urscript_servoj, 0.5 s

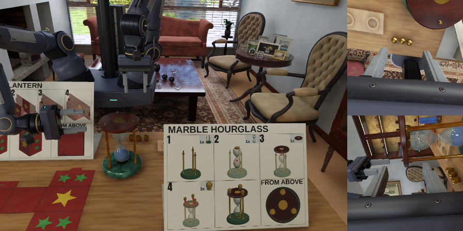R joints 14 67 11 87 57 74 -57, 476 21 192, -20 98 0, -1 0 -100, 57. L joints -54 13 -48 120 -13 53 23, 367 192 272, 0 -1 -100, 15 -99 1, 57. Torso joints 580. Base. Camera 1221 332 615, -89 0 -46, -2 100 3
servoj([0.2382, 1.1728, 0.1878, 1.5192, 0.9876, 1.2851, -0.9973]) # right
rq_move(123) # right
servoj([-0.9480, 0.2212, -0.8383, 2.1000, -0.2242, 0.9324, 0.4076]) # left
rq_move(123) # left
set_torso([0.580])
set_base([0.000, 0.000, 0.0000])

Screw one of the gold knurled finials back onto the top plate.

servoj([0.2540, 1.1701, 0.1574, 1.4460, 0.8936, 1.4086, -0.9397]) # right
rq_move(93) # right
servoj([-1.0549, 0.1419, -0.9520, 2.2345, -0.3057, 0.8712, 0.8440]) # left
rq_move(139) # left
